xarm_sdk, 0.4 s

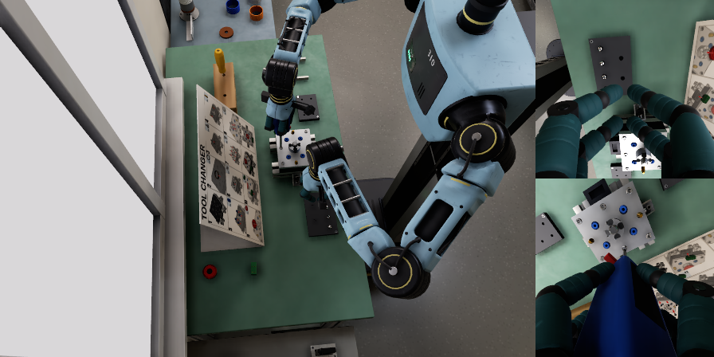R 420 -55 1071, 0 -1 -100, 44 90 -1, 18, tips 20 -16 129, 19 18 130, -19 17 130, -19 -17 130. L 341 147 1033, 0 0 -100, 100 -7 0, 3, tips 19 10 131, 19 -10 131, -19 -9 131, -19 10 131. Base. Camera 482 577 2106, -1 -41 -91, -100 8 -2
right.set_servo_cartesian([419.6, -55.3, 1071.3, -179.7, 0.4, 153.8])
right.set_gripper_position(137)
right.move_thumb(20.2, -16.4, 128.9)
right.move_index(18.6, 17.9, 129.8)
right.move_middle(-18.6, 16.5, 129.8)
right.move_ring(-18.6, -16.7, 129.8)
left.set_servo_cartesian([340.7, 147.0, 1033.4, 180.0, -0.3, 86.2])
left.set_gripper_position(26)
left.move_thumb(18.6, 10.0, 131.1)
left.move_index(18.6, -9.6, 130.9)
left.move_middle(-18.6, -9.3, 130.6)
left.move_ring(-18.6, 9.7, 130.8)
base.move(0.0, 0.0, 0.0)

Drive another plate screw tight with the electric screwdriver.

right.set_servo_cartesian([419.9, -55.6, 1069.2, -179.7, 0.4, 153.8])
right.set_gripper_position(23)
right.move_thumb(18.1, 8.6, 115.7)
right.move_index(18.6, -21.0, 104.8)
right.move_middle(-18.6, -21.4, 104.9)
right.move_ring(-16.6, 22.1, 104.1)
left.set_servo_cartesian([340.6, 146.8, 1033.4, 180.0, -0.3, 86.2])
left.set_gripper_position(25)
left.move_thumb(18.6, 9.6, 130.3)
left.move_index(18.6, -9.0, 131.0)
left.move_middle(-18.6, -9.4, 130.6)
left.move_ring(-18.6, 9.6, 130.8)
base.move(0.0, -0.1, 0.0)
